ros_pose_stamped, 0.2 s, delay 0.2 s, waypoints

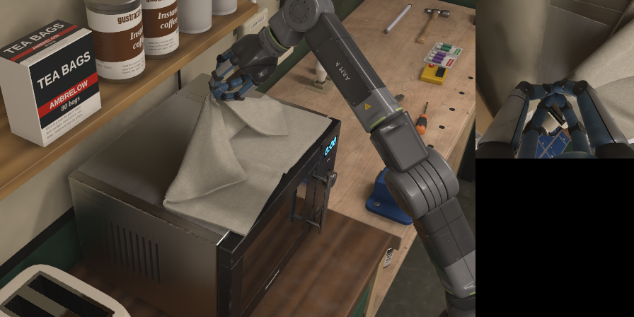R 454 -424 421, 60 -28 -75, -19 86 -47, 3, tips 0 -9 144, 10 -5 144, -1 9 144, -7 0 143. Camera 702 626 1093, -21 -76 -62, -97 25 3
pose: {position: {x: 0.4541, y: -0.4243, z: 0.4210}, orientation: {x: -0.166, y: 0.920, z: -0.203, w: 0.290}}
gripper: {position: 0.0027}
thumb: {thumb_x: 0.0000, thumb_y: -0.0093, thumb_z: 0.1441}
index: {index_x: 0.0102, index_y: -0.0048, index_z: 0.1442}
middle: {middle_x: -0.0010, middle_y: 0.0093, middle_z: 0.1445}
ring: {ring_x: -0.0070, ring_y: 0.0000, ring_z: 0.1434}

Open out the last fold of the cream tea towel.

pose: {position: {x: 0.4879, y: -0.4536, z: 0.4110}, orientation: {x: -0.042, y: 0.882, z: -0.314, w: 0.347}}
gripper: {position: 0.0000}
thumb: {thumb_x: 0.0000, thumb_y: -0.0019, thumb_z: 0.1393}
index: {index_x: -0.0037, index_y: -0.0004, index_z: 0.1363}
middle: {middle_x: -0.0004, middle_y: -0.0056, middle_z: 0.1358}
ring: {ring_x: 0.0046, ring_y: -0.0001, ring_z: 0.1362}
